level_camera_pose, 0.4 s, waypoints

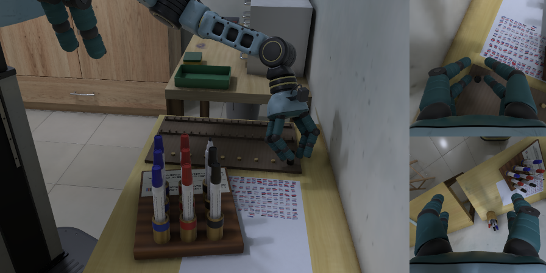R -151 103 293, 0 100 0, 55 0 84, 112, tips 19 -66 131, 19 66 131, -19 66 131, -19 -66 131. L 195 448 683, 15 81 -56, -97 0 -26, 22, tips 19 19 131, 19 -19 131, -19 -19 131, -19 19 131. Base. Camera 1241, 0 51 86, 100 0 0
R462526323500600500555500584112t500500500i500500500m500500500r500500500 L549612421515581444403500474022t500500500i500500500m500500500r500500500 B500500500

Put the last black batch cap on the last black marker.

L549612421515581444403500474012t500495500i500505500m500504500r500496500
